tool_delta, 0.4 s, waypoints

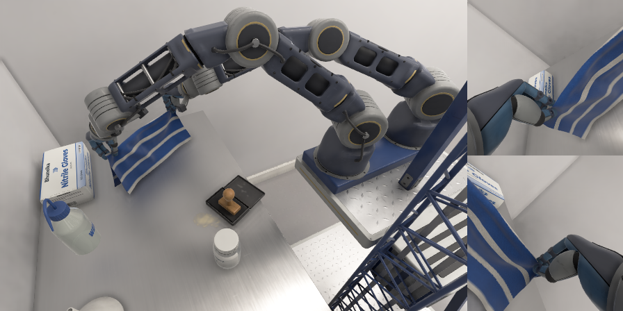R -224 503 717, -26 95 16, -81 -31 50, 0, tips 12 29 104, 16 39 104, 3 38 104, -10 38 102. L -351 502 516, 0 100 1, 85 0 -52, 0, tips 13 -30 104, 21 -39 104, 3 -38 105, -11 -38 102. Camera 646, -2 71 70, 100 2 0

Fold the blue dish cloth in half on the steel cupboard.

R500518481496501494500t502513496i500492496m501497499r500501500 L500502477499500495500t502488496i495508496m501503499r500500500
